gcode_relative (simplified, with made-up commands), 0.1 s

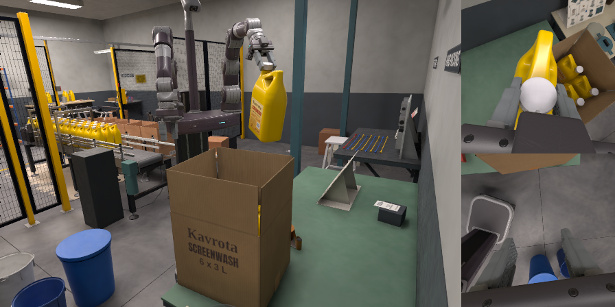R 338 -300 541, 13 -5 -99, 50 -86 11, 60. L 562 67 825, 64 -12 -76, -20 -98 0, 44. Base. Camera 1479 -666 806, -82 49 -29, 52 85 -3

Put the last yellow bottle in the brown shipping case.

T1 G91 G1 X-0.1 Y0.4 Z0.1
T2 G91 G1 X0.0 Y0.3 Z0.0 A0.0 B0.0 C0.0 S34.7
M100 (base) 1.5 -4.6 0.0
